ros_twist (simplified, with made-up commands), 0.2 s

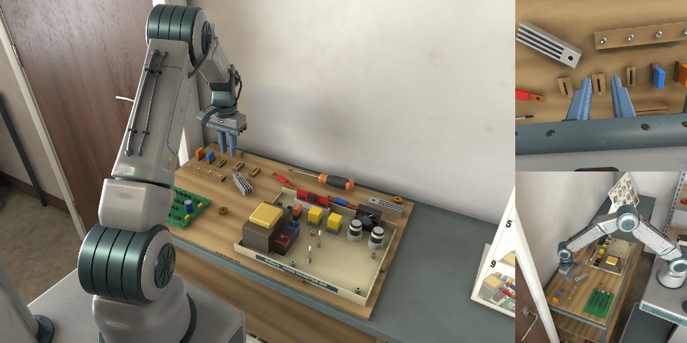R 596 239 95, 0 0 -100, -4 100 0, 23. Base. Camera -158 -390 702, 67 47 -57, 56 -83 -2

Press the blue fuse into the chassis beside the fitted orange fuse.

twist: {linear: {x: 0.052, y: 0.221, z: -0.040}, angular: {x: 0.00, y: 0.00, z: 0.00}}
gripper: {position: 0.023}
cmd_vel: {linear: {x: 0.000, y: 0.000}, angular: {z: 0.00}}
